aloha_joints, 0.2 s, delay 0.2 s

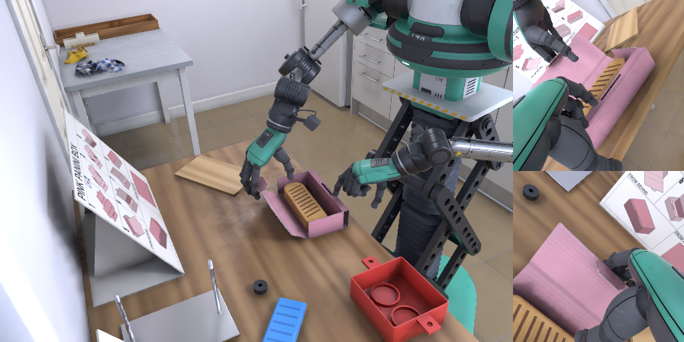R joints 47 20 -53 94 24 -91 55, 509 -45 103, -17 1 -99, 98 -10 -17, 80, tips 15 -1 124, 21 94 125, 4 94 125, -12 95 122, -27 93 108. L joints -12 35 -23 129 34 -45 -11, 351 67 54, 21 -21 -96, -67 68 -29, 54, tips 15 1 124, 15 -94 125, 6 -43 74, -10 -40 66, -21 -39 59. Torso joints 357. Base. Camera 959 660 690, -42 -72 -55, -83 54 -8
[-0.217, 0.613, -0.394, 2.248, 0.591, -0.793, -0.190, 0.57, 0.015, 0.001, 0.124, 0.015, -0.094, 0.125, 0.006, -0.043, 0.074, -0.010, -0.040, 0.066, -0.021, -0.039, 0.059, 0.812, 0.343, -0.926, 1.633, 0.424, -1.590, 0.967, 0.83, 0.015, -0.001, 0.124, 0.021, 0.094, 0.125, 0.004, 0.094, 0.125, -0.012, 0.095, 0.122, -0.027, 0.093, 0.108, 0.357, 0.000, 0.000, 0.000]

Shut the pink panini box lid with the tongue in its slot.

[-0.222, 0.613, -0.403, 2.222, 0.592, -0.766, -0.203, 0.57, 0.014, 0.000, 0.124, 0.015, -0.093, 0.126, 0.006, -0.044, 0.075, -0.010, -0.041, 0.065, -0.021, -0.039, 0.059, 0.760, 0.366, -0.978, 1.817, 0.299, -1.637, 1.073, 0.83, 0.015, -0.001, 0.124, 0.021, 0.094, 0.125, 0.004, 0.094, 0.125, -0.012, 0.095, 0.122, -0.028, 0.096, 0.107, 0.357, 0.000, 0.000, 0.000]
